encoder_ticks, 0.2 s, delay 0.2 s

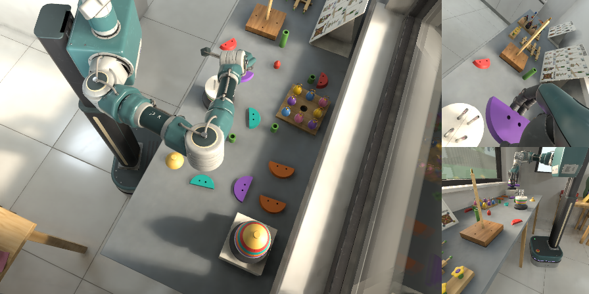R joints 100 33 -104 117 81 -44 19, 444 72 1018, 2 -1 -100, 36 93 -1, 48, tips 15 15 124, 24 78 125, 6 79 125, -10 43 56, -22 42 51. Torso joints 728. Base. Camera 384 -654 2061, 1 38 -93, 100 5 4
3190,2424,863,3376,2970,1551,2269,48,15,15,124,24,78,125,6,79,125,-10,43,56,-22,42,51,728,0,0,2048

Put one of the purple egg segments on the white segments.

3191,2459,862,3470,2906,1535,2351,33,16,30,122,23,70,124,6,72,124,-10,43,56,-21,42,51,728,0,0,2048
